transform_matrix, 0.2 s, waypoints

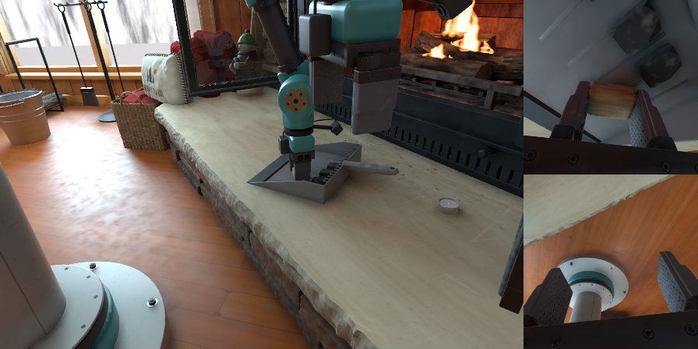R 621 0 575, 0 0 -100, 40 -91 0, 94. L 537 386 285, 0 -1 -100, 31 -95 1, 44. Camera 599 -377 695, -18 86 -48, 98 17 -7
right matrix: 0.914 0.405 0.000 0.621 0.405 -0.914 0.000 0.000 0.000 0.000 -1.000 0.575; gripper: 0.094
left matrix: 0.952 0.307 0.005 0.537 0.307 -0.952 -0.014 0.386 0.000 0.014 -1.000 0.285; gripper: 0.044

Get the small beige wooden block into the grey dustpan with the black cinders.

left matrix: 0.952 0.307 0.008 0.538 0.307 -0.951 -0.013 0.386 0.004 0.015 -1.000 0.280; gripper: 0.034
